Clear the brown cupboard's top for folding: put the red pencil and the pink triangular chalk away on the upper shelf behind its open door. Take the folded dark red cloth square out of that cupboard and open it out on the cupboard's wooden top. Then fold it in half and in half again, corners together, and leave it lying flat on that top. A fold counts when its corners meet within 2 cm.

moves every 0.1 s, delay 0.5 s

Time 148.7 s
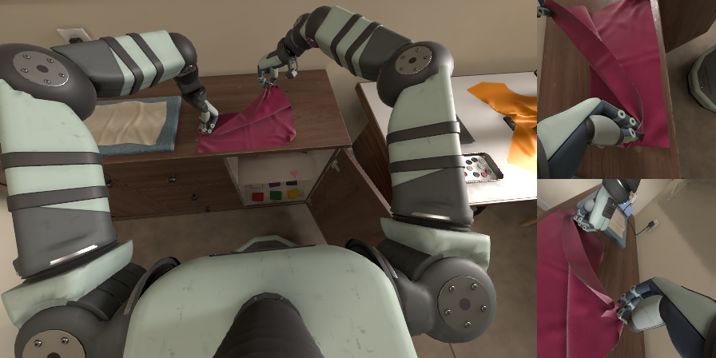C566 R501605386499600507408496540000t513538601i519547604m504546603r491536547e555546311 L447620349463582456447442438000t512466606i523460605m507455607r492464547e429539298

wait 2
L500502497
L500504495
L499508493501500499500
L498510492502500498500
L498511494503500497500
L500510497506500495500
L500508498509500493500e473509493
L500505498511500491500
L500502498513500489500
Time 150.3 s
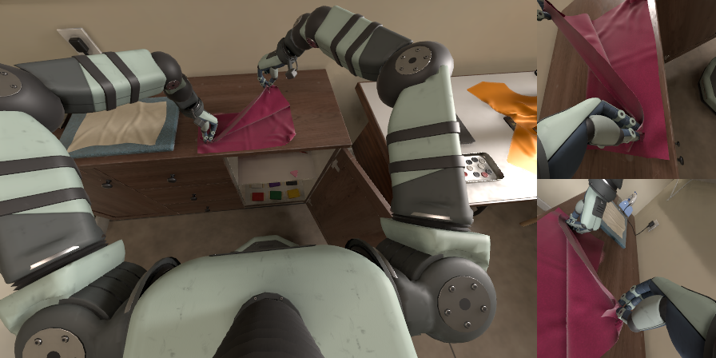C566 R500605386499600507408496540000t513538601i519547604m504546603r491536547e555546311 L446627347472590467442456431000t512466606i523460605m507455607r492464547e415542294

L499501498510500491500
L499501498507500494500
L500501498504500497500
hold
L501501499
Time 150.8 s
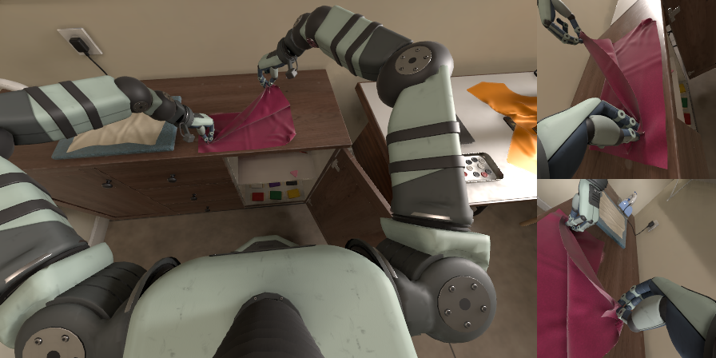C566 R501604386499600507408496540000t513538601i519547604m504546603r491536547e555546311 L447628348493599491436488424000t512466606i522460605m507456607r492464547e396547283

hold
hold
Lt503478491i495508496m497513493r500500501
L500502498t502485495i496505498m498509495r500501504
L499502497t501496498i498499500m498502497r500502506
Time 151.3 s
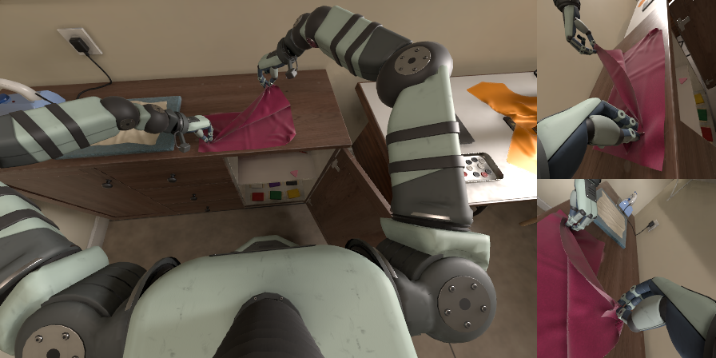C566 R501604386499600507408496540000t513538601i519547604m504546603r491536547e555546311 L447628348503600503436504424000t512466606i522460605m507456607r492464547e390551278

L499503496t500496499m498503498r500501505
L498503496t501499498i499497500m498500498r500501505
L497503496t501498498i498498499m499502498
L497503495t502502498i498495499m498499498
L498503495t502501499i499497500m499500499
L498502496t502505500i499494500m499497499
L497501496t501510500i499491499m500493499
Lt501515500i499487499m500489500
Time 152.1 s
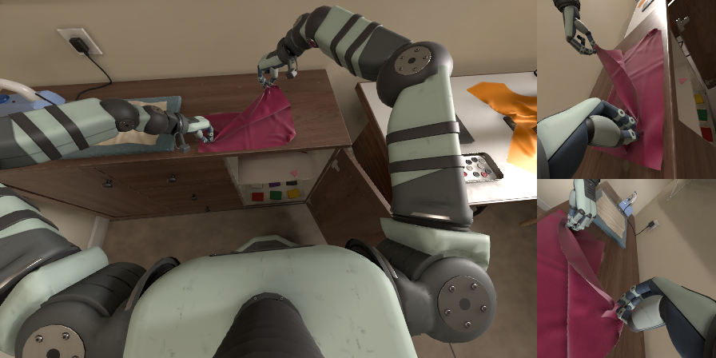C566 R501604386499600507408496540000t513538601i519547604m504546603r491536547e555546311 L447628347503600503435504424000t511466605i521457605m506454606r492466553e389552277

Lt500519500i500485499m501489501
Lt500518500i501493501
Lt500514501i502499502
Lt499504501i501497501m500500501
Lt500490500i501500500m500503499r500500499
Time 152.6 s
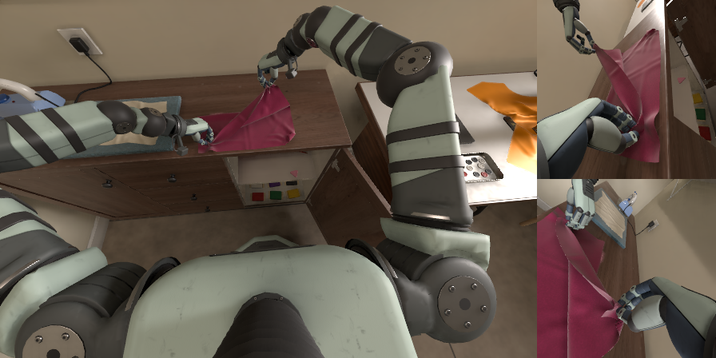C566 R501604386499600507408496540000t513538601i519547604m504546603r491536547e555546311 L445629346503600503435504424005t513468603i519450604m504451604r492466555e388552276

Lt500482498i500503499m500506498r500500497
Lt501479496i499507499m500508497
Lt501485497
Lt500493499r500500498
Lt499500501i500502500m500501501r500500498
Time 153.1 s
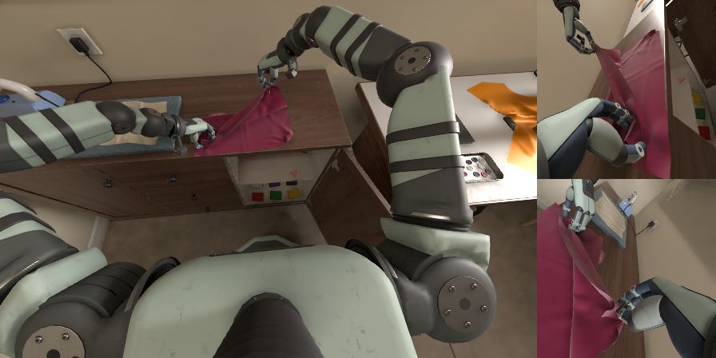C566 R501604386499600507408496540000t513538601i519547604m504546603r491536547e555546311 L445629346503600503435504424033t514486603i520438605m505441605r492466555e388552276

Lt499502502r500500498
Lt499503501r500500498
Lt500502501r500500498
Lt500504502i500500501m500500501r500499498
L500499499t500504502m500499501r500499499
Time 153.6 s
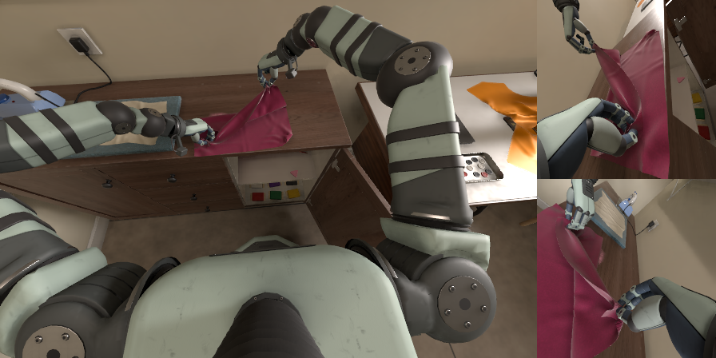C566 R501605386499600507408496540000t513538601i519547604m504546603r491536547e555546311 L445629345503600503435504424006t514464600i519443604m505449602r492466552e388552276

L500497498t500504502i501499501r500499501
L501497499t500504501m500499501r500500502
L502497501t499504501i501500500m500498501r500501507
L503497502i500504500
L503497502t500501500i500501500m500501500
L503498502t500498500i500504500m500503500
L503499502t500497500i500506500m500504500
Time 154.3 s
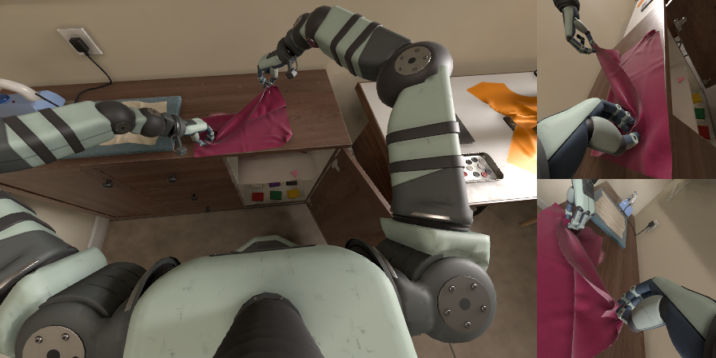C566 R501604386499600507408496540000t513538601i519547604m504546603r491536547e555546311 L445629345503600502435504424011t513470603i519443605m505449604r492465549e388552275

L503500502t500496500m500505500
Lt500496500i500506500m500505500
L502499500t500496500i500506500m500505500
Lt500496500i500506500m500505500
Lt500496500i500506500m500505500
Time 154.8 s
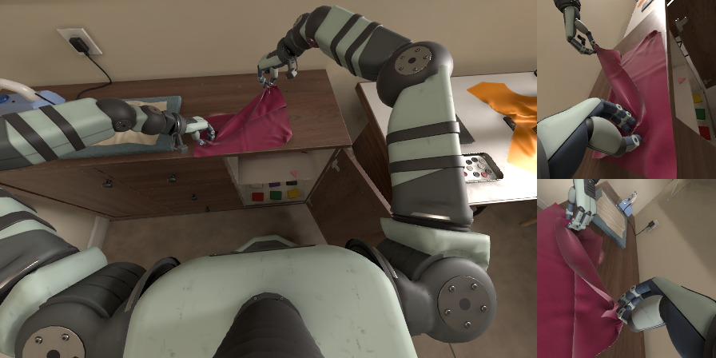C566 R501604386499600507408496540000t513538601i519547604m504546603r491536547e555546311 L446628346502600502435503424014t513473604i520445605m505449605r492466555e389551276

Lt500496500i500507499m500506500
Lt500494500i499507498m500506499
Lt500494499i499504499m500503498
Lt501486496i497507498m499508496r500500499
Lt502479492i496510496m498511494r500500497
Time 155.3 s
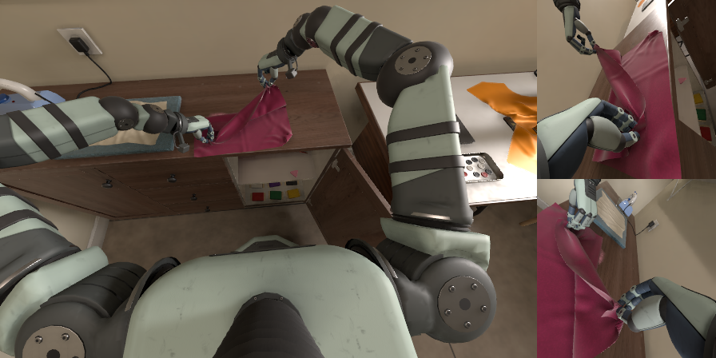C566 R501604386499600507408496540000t513538601i519547604m504546603r491536547e555546311 L447628347502600502435503424000t513467604i520454606m505456606r492466555e390551277

Lt502476490i496512495m498513493
hold
Lr500500498
Lm498512493r500500498
Lr500500498
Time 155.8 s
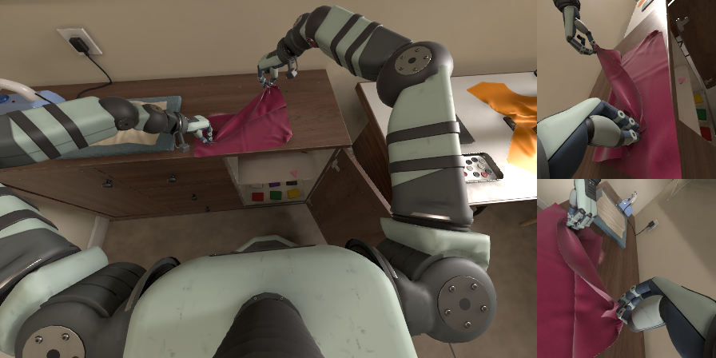C566 R501604386499600507408496540000t513538601i519547604m504546603r491536547e555546311 L447628347502600502435503424000t512468606i520458606m506457607r492466555e390551277

Lr500500498
Lr500500498
Lr500499498
L501498499499500501500r500499498
R500500498 L501496499498500502500
R499500497 L501493499495501504500r500499499
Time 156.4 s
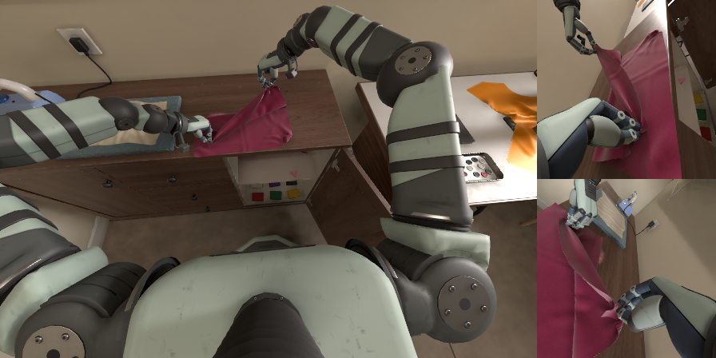C566 R501604386499600507408496540000t513538601i519547604m504546603r491536547e555546311 L447628347502600502435503424000t513467606i522459605m507459606r492466550e390551277

R498500495 L501491498492501506500r500499499
R496499493 L499490496490500509500e517487513
R494499491500500500500 L497491492488500510500
R492498488 L493493489487500511500
R490498485 L490495487487500511500
R490498485 L490497486487500511500
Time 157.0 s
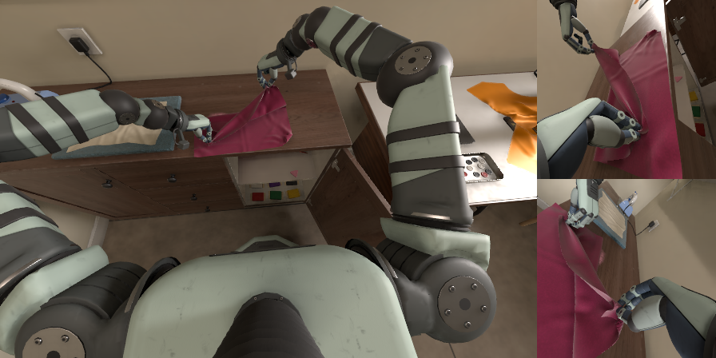C566 R500605385499600507408496539000t513538601i519547604m504546603r491536547e555546311 L447626347498600497435497424000t513467606i523459605m507459606r492465548e391549279

R490499486 L491498486488500510500
R492500489 L493498488490500508500
R494501492 L495499491493500506500
R497500495 L497499495
L499499498499500502500
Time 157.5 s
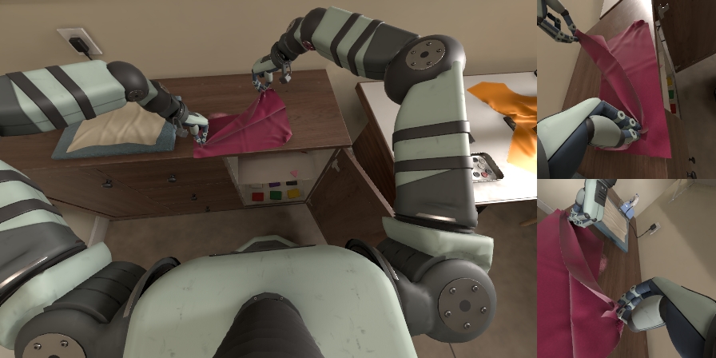C566 R496604380499600507408496539000t513538601i519547604m504546603r491536547e557543310 L442623342480595476438469428000t513467606i523459605m507459606r492464547e400541284

R500499498
hold
hold
hold
R502499499 L501497500501500499500
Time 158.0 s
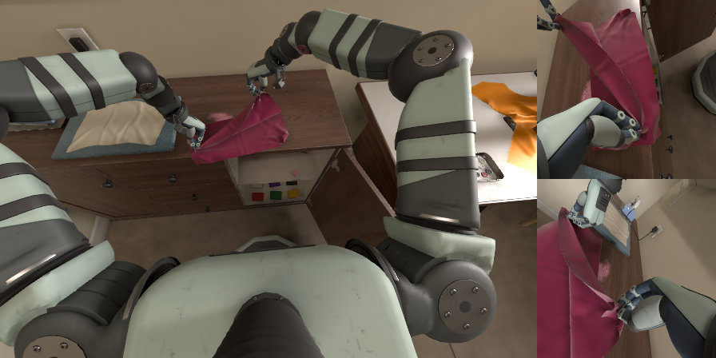C566 R492605376499600507408496540000t513538601i519547604m504546603r491536547e557542309 L439622337470589464442454433000t513467606i523459605m507459606r492464547e406537287

R504498500 L501494502502501498500
R507496501 L501489506504501496500
R510494502 L502484509506501495500
R512492503500500499500 L502478513508501494500
R513490503 L502474516509502493500
R513490503 L502474518509502492500
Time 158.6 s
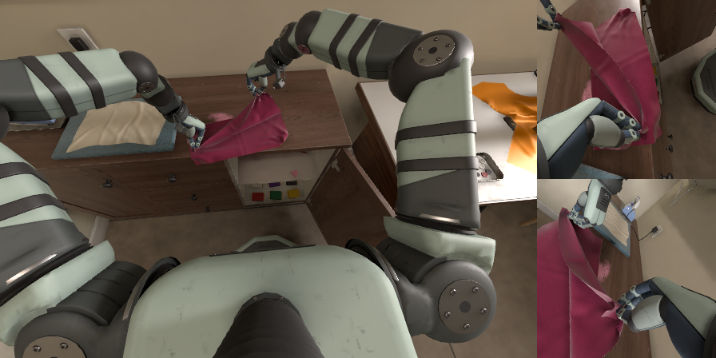C566 R492605376499600507408496539000t513538601i519547604m504546603r491536547e557542309 L439622337470589465442454433000t513467606i523459605m507459606r492464547e407537287

R514490504499501500500 L502476518508502492500
R514490504499503500500 L503478519508502493500
R514490503499504500500 L503479522509502494500
R513491503499504500500 L503480523509502494500
R512492504499504500500 L503481523508501494500
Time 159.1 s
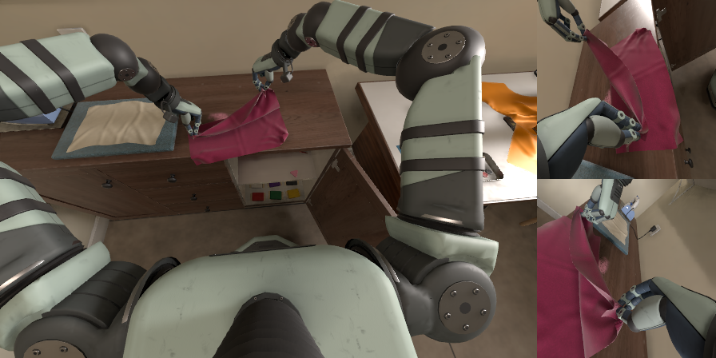C566 R498601378500600507408497539000t513538601i519547604m504546603r491536547e559540308 L440612345479595477436469430000t513467606i522459605m507459606r492464547e403535283

R512493504499504500500 L503482523508501494500
R512493505499504500500 L503484523507502494500
R511493505499504500500 L503486522506502495500
R509493505499504500500 L502489522505501497500
R507494506500503501500 L502491522504501498500
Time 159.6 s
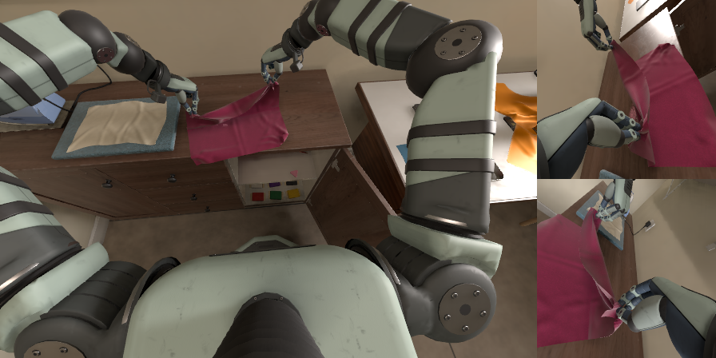C566 R504596381500600505410498544000t513538601i519547604m504546603r491536547e561538307 L442601357491599492431488429000t513467606i522459605m507459606r492464547e402535281

R505495506500503501500 L502493522
R505497506500502500500 L502496521
R504498506500502500500 L503498520
R503502506500502500500 L502501517
R502506505500502500500 L502504514
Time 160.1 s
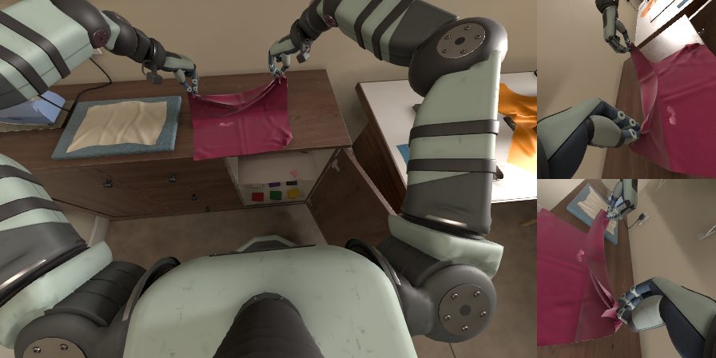C566 R510593384500600503414499551000t513538601i519547604m504546603r491536547e562537307 L443594370500600502429501430000t513467606i522459605m507459606r492464547e405536285

R501508503 L501507510
R501509501 L501509507
R501508500 L500507503
R501506499 L500505500
hold
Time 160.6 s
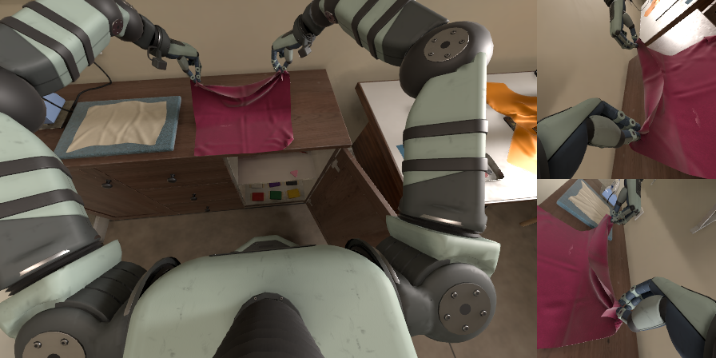C566 R511593388500600503416498554000t513538601i519547604m504546603r491536547e559539308 L444593380500600503428502430000t513467606i522459605m507459606r492464547e414539292

L500500498
hold
hold
hold
hold
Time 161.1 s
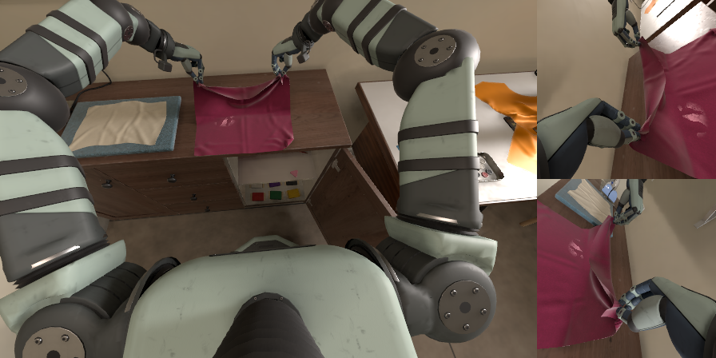C566 R512597389500600503416498555000t513538601i519547604m504546603r491536547e559541309 L445597383500600503428502430000t513467606i522459605m507459606r492464547e418542295

hold
R501499501502500500500 L500499501501500500500
R501498504503500500500 L500498504503499500500
R501497508505500501500 L500497508505499500500
R501496512507500501500 L500497512507500501500
R502497514508501501500 L501499515508500501500
R502500514508500501500 L501502513506499501500
R501503510 L501505505502499501500
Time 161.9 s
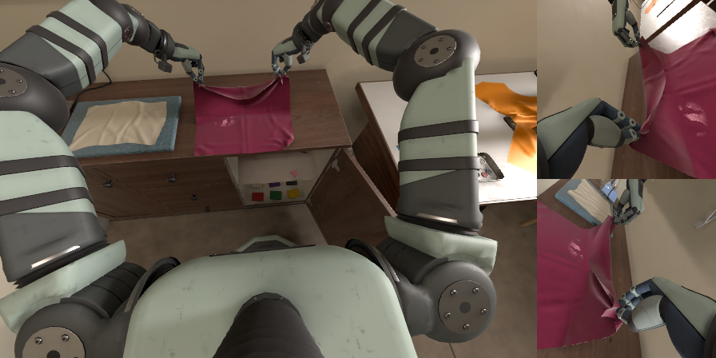C566 R512597389500600504416498555000t513538601i519547604m504546603r491536547e559541309 L444597384500600504428503430000t513467606i522459605m507459606r492464547e418542295

R499506504 L501507496498498502500
R496507497499499500500 L500508486493498502500
R495506492497498499500 L499508479489498503500
R494505490497497499500 L499508475487497504500e507498502
R494504491497497499500 L500507473487497504500
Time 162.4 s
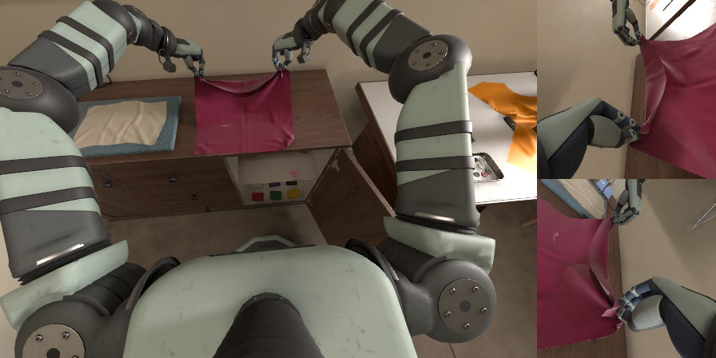C566 R512596396499599516416491554000t513538601i519547604m504546603r491536547e558544310 L444597391499599514429510430000t513467606i522459605m507459606r492464547e419545297

R494503492497497500500 L501509473487498505500
R494502492497497500500 L501510473488498506500
R494502492498497500500 L502512475490498507500
R494503492499497499500 L502513477491498507500
R493504492499497499500 L502515478491498507500
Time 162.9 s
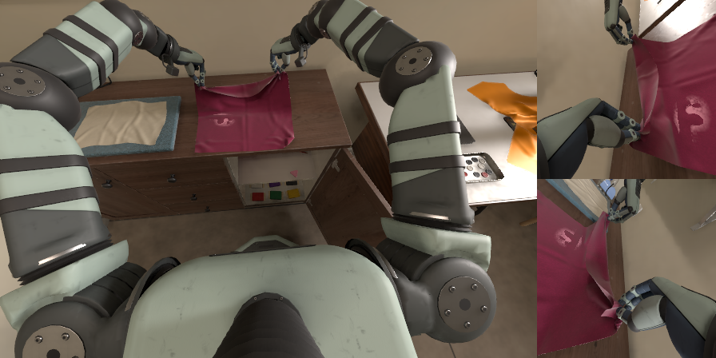C566 R510599396499599514415492552000t513538601i519547604m504546603r491536547e556546311 L444601384494600501432496427000t513467606i522459605m507459606r492464547e420543297

R492504492499497500500 L501514479491499507500
R493504493499497500500 L500513481492499506500
R495503494499497500500 L500511483493499506500
R497502496 L500507486495499504500
R498501497 L501504490497500502500
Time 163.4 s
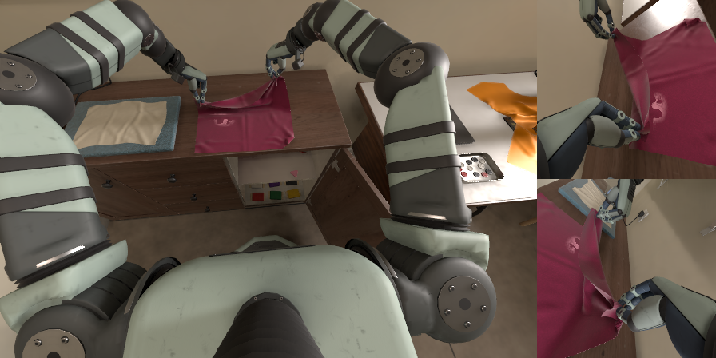C566 R507601393499600509412495547000t513538601i519547604m504546603r491536547e554546311 L444607371483597481436475427000t513467606i522459605m507459606r492464547e422540296

L500502495499500501500
R500499498500499500500
hold
hold
R500499498
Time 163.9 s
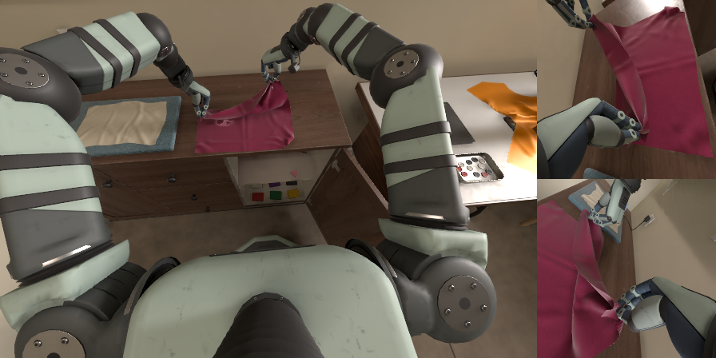C566 R503603390499600507410496543000t513538601i519547604m504546603r491536547e553547311 L443613361474591468441459430000t513467606i522459605m507459606r492464547e425539296

hold
hold
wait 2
R500500497 L500501496
R498501496 L500503493499500501500
R495501494500499500500 L500505488
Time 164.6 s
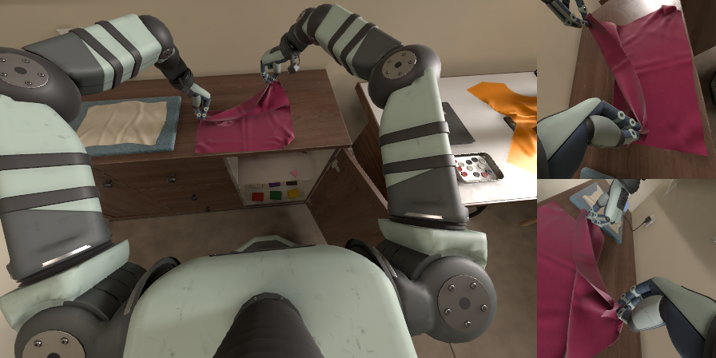C566 R503603390499600507409496542000t513538601i519547604m504546603r491536547e553547311 L443614361473591467441458431000t513467606i522459605m507459606r492464547e425539296

R493502491 L499508484498500502500
R491502489500498500500 L499510481498500502500
R491502490 L501510481498500502500
R492503491500499500500e497505502 L501508481
R492503491 L501507482499500501500
R493503491 L500506483e489504496
R493502492 L500505485
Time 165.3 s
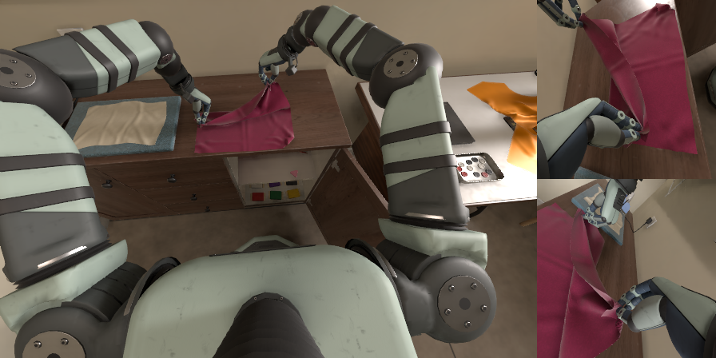C566 R501604388499600507409496541000t513538601i519547604m504546603r491536547e553546311 L443617356472590466442456432000t513467606i522459605m507459606r492464547e422538295

R495501494 L499504488
R496500496 L500502493
L501501496
hold
hold
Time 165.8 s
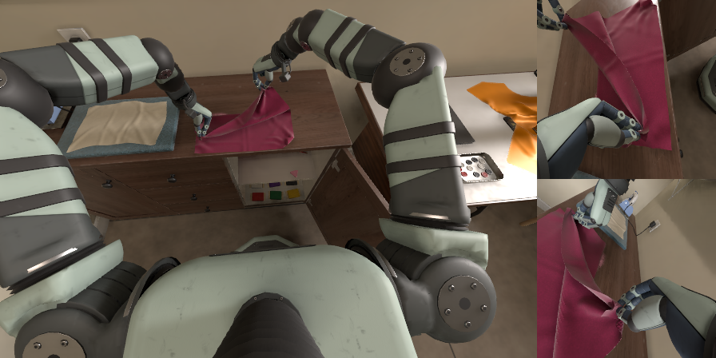C566 R496606384499600507408497540000t513538601i519547604m504546603r491536547e554546311 L443621347470588464443453433000t513467606i523459605m507459606r492464547e416538293

hold
hold
hold
L500501498
L500504498501500499500
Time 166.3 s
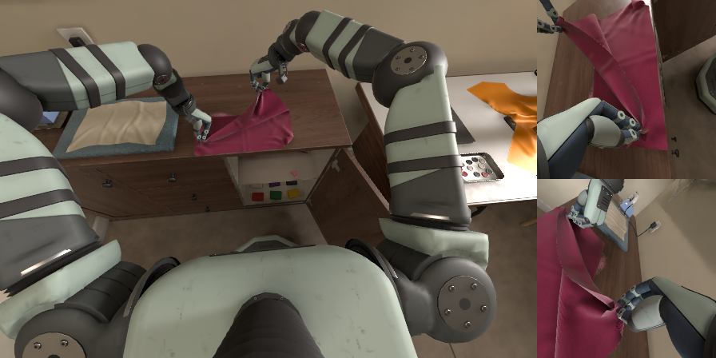C566 R494606383499600507408496540000t513538601i519547604m504546603r491536547e553546311 L443622344470588464443453433000t513467606i522459605m507459606r492464547e414538292

L500507497502500498500
L500508497503500497500
L500508498505500496500
L500507499508500494500
L500506499511501491500
L499505498511500490500
L499503498509500492500
L500502499506500495500
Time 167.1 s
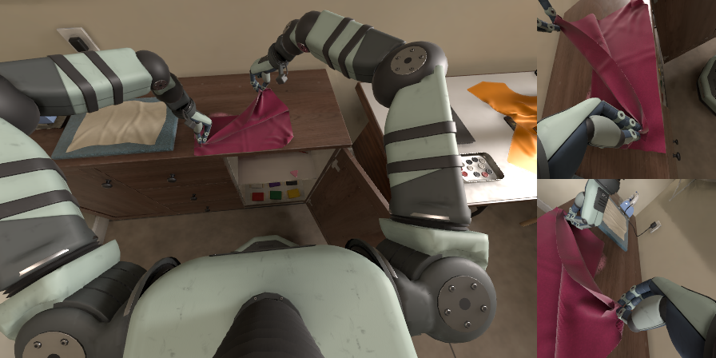C566 R494606383499600507408496540000t513538601i519547604m504546603r491536547e553546311 L443625344472590466442456432000t513467606i522459605m507459606r492464547e411540291

L501502499503500498500m497511494
Lt502477490
hold
hold
hold
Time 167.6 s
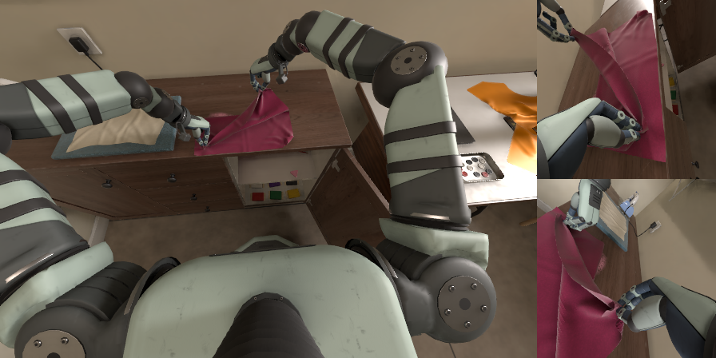C566 R495606383499600507408497540000t513538601i519547604m504546603r491536547e554546311 L443628344485597481437476426000t513467606i522459605m506459606r492464547e399544285

hold
L500502498500500500500
L497502495504500497500t501479492i495508497m498508495r500500501
L494502491507500494500t500486495i496505498m498504497r500501504
L493502490506500494500t500497498i498498500m500497499r500502507
L495502492504500496500t500496499m501497500r500500506
L497502495503500498500t501499499i500493501m501494500r500501504
L497502496502500499500t501497499i500495500m500496500r500501502
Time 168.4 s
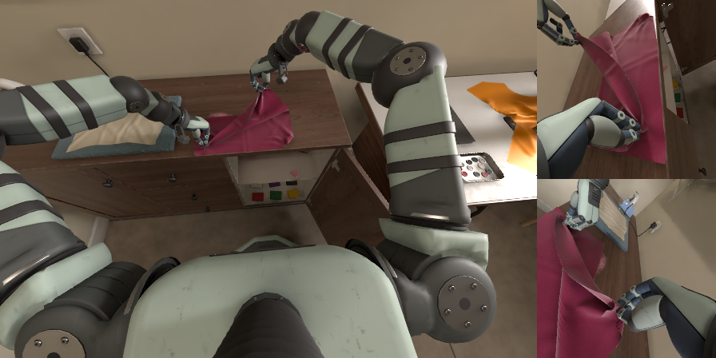C566 R494606383499600507408497540000t513538601i519547604m504546603r491536547e553546311 L443628344487598484436480426000t513467606i522460605m507460606r492464547e397545283

L497502496501500499500t501501499i499492498m501493500
L497503495t501499499i500493498m500497500r500500501
L496504495500500500500t501503499i500486498m500496500
L497503495t500503500i500490499m500499501
L498502496500500500500t500506500i500489499m500495501
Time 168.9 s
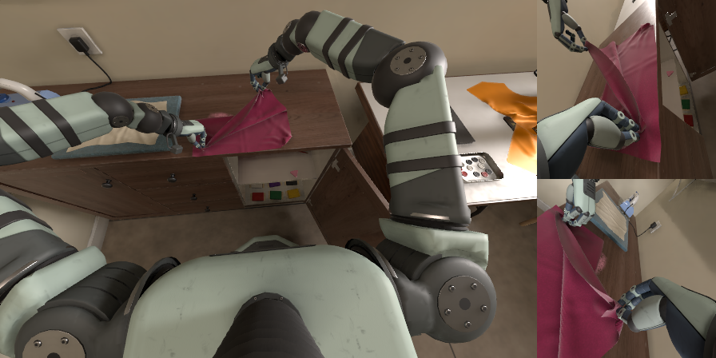C566 R494606383499600507408496540000t513538601i519547604m504546603r491536547e554546311 L441628342495600494435492424000t512467605i520458606m505457605r492465554e389548276

L498502496t500509501i500489499m500491501
Lt500511501i500492501m500486501
L499502498t500511500i500497502m499483501
Lt500511500m499484501
Lt500506500i501501502m499487501
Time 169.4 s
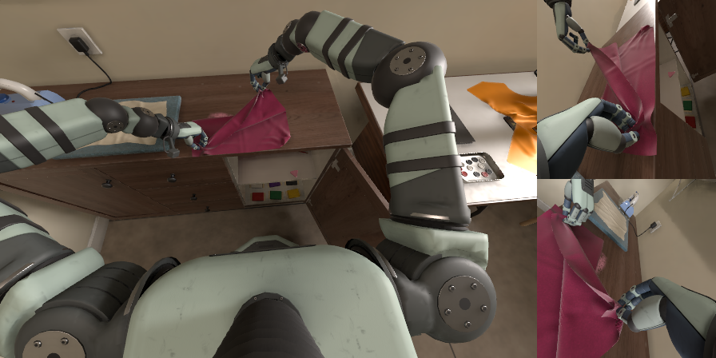C566 R494606383499600507408497540000t513538601i519547604m504546603r491536547e553546311 L440629341497600496435495424007t513468604i519446604m505451604r492466556e387549273

Lt500502500m500492501
Lt500496500i500499501
Lt500491499i500501500m501503500r500500499
Lt501486497i499503499m501508499r500500497
Lt501485496i499505499m500510499
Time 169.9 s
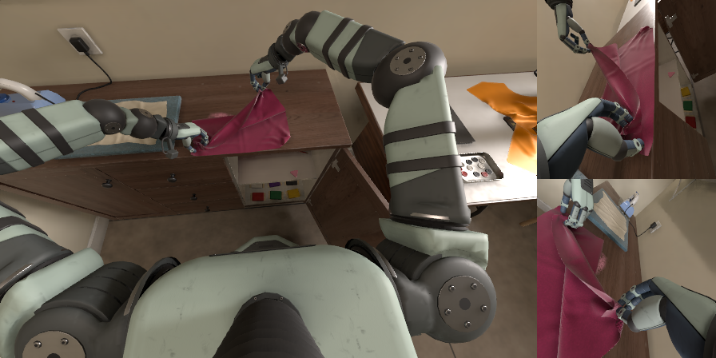C566 R494606383499600507408496540000t513538601i519547604m504546603r491536547e553546311 L439628340498600497435496424032t513482604i519438604m505437604r492466556e386550273

Lt500507501i500499500m500503501r500501500
Lm500501501r500500502
Li501496501m500499501
Lm500499501
hold
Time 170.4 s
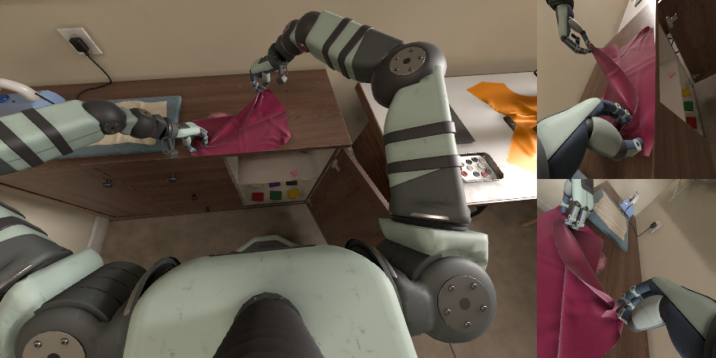C566 R494606383499600507408497540000t513538601i519547604m504546603r491536547e553546311 L439628340498600497435496424027t513476603i520439605m505434604r492466555e386550272

Li501496501
hold
hold
Lm501499501
hold
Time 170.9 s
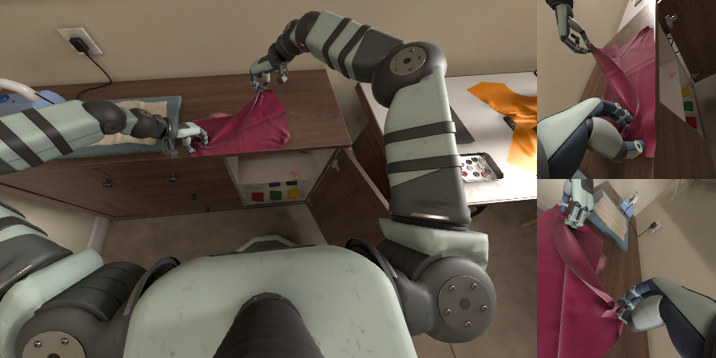C566 R494606383499600507408496540000t513538601i519547604m504546603r491536547e553546311 L439628340498600497435496424031t513483604i520439605m505439605r492466555e386550273

Li501496501
hold
L500503498498500502500m500498501
L501500498494500505500i500496501
L500498498491500507500
L499497498491500507500
L498498496493500506500m499500500
L496499494i500500499
L495500493i500502499m500501499
L495500492
L496500493i499502500
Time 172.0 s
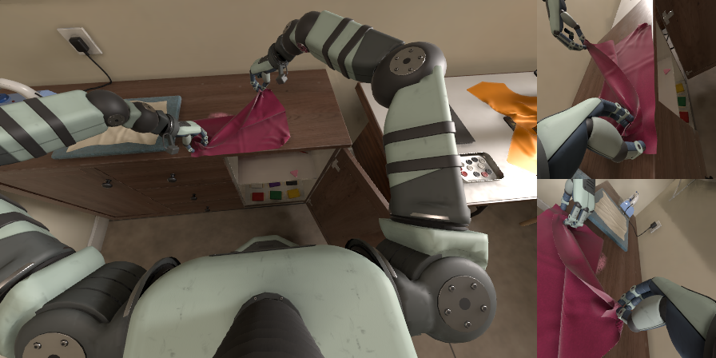C566 R494606383499600507408497540000t513538601i519547604m504546603r491536547e553546311 L439627340492599490436487425034t513483604i520436606m506437606r492466555e389547275

L497500494i499502500
L498499496i499503500
hold
Li500503500
Li500501500
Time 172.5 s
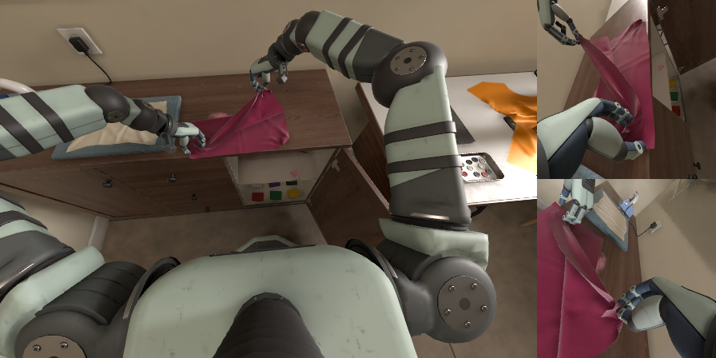C566 R494606383499600507408497540000t513538601i519547604m504546603r491536547e554546311 L437627337488598485436481425034t513483604i520436605m505438605r492466555e390545275

hold
Li500499500
hold
hold
hold
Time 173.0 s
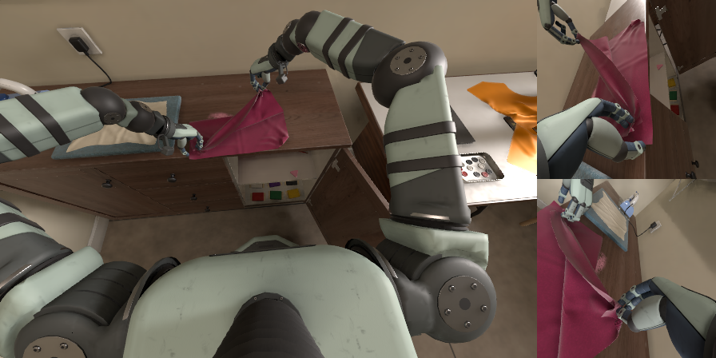C566 R494606383499600507408497540000t513538601i519547604m504546603r491536547e554546311 L436627336488598485436481425032t513483604i519439606m506438605r492466555e389545274

L502496500
L502493500
L502487501e501499501
L502482502
L503479505501500499500
L505478508502501499500
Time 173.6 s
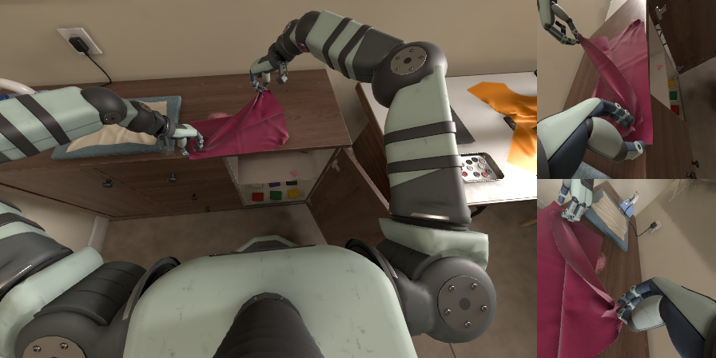C566 R494606383499600507408497540000t513538601i519547604m504546603r491536547e554546311 L436627336488598485436481425033t513483604i520438606m506438605r492466555e389545274

L506480510502501498500
L506483510502500498500
L505487508502500499500
L503491505
L502495502
